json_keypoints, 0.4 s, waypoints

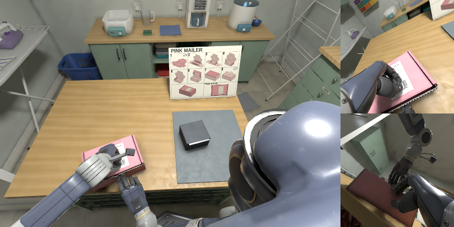R 357 23 906, 92 0 -39, 39 0 92, 15, tips 15 32 125, 23 62 125, 6 61 125, -10 40 66, -21 39 59. L 427 6 943, -6 -11 -99, -99 14 4, 3, tips 15 -38 124, 20 -56 126, 4 -55 124, -12 -56 122, -28 -59 109. Base. Head -32 52. Camera 95 -39 1592, 52 -33 -79, -53 -85 0
{"right": {"points": [246.3, 23.2, 953.1, 349.9, 23.3, 890.2, 363.5, 23.3, 922.0], "thumb": [15.4, 31.8, 124.6], "index": [23.4, 61.5, 125.4], "middle": [6.1, 61.4, 125.4], "ring": [-9.8, 40.2, 65.6], "little": [-21.5, 39.1, 59.2]}, "left": {"points": [434.4, 20.0, 1062.3, 415.9, 7.8, 943.8, 438.4, 4.6, 942.8], "thumb": [14.6, -37.7, 124.1], "index": [20.5, -55.5, 125.6], "middle": [4.3, -55.3, 124.4], "ring": [-12.5, -56.3, 121.8], "little": [-27.7, -58.8, 108.9]}, "base": [0.0, 0.0, 0.000], "head": [-0.560, 0.906]}

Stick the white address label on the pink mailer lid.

{"right": {"points": [247.2, 23.0, 953.2, 350.4, 23.2, 889.4, 364.7, 23.2, 922.9], "thumb": [15.4, 31.4, 124.9], "index": [23.4, 60.7, 125.4], "middle": [6.2, 65.2, 126.9], "ring": [-9.9, 40.3, 65.4], "little": [-21.5, 39.9, 58.3]}, "left": {"points": [423.2, 21.3, 1057.1, 403.3, 9.0, 938.8, 426.4, 6.1, 937.6], "thumb": [14.7, -37.8, 123.8], "index": [21.5, -55.5, 125.6], "middle": [3.4, -58.2, 127.4], "ring": [-12.5, -56.0, 122.0]}, "base": [0.1, -0.1, 0.000], "head": [-0.559, 0.906]}
